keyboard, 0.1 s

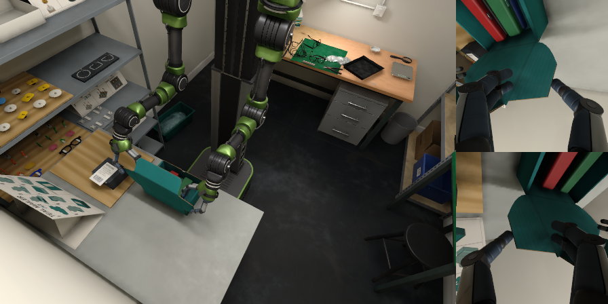R -384 982 612, 29 75 -59, 95 -32 6, 61, tips 0 -40 146, 12 39 147, -12 39 147. L -102 982 458, -66 75 -8, 46 33 -82, 62, tips 0 40 146, 12 -39 147, -12 -39 147. Base. Camera 1979, 5 80 60, 100 -6 0

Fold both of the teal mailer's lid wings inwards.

R> d2 e4 L> a1 f1 w1 k1 q4
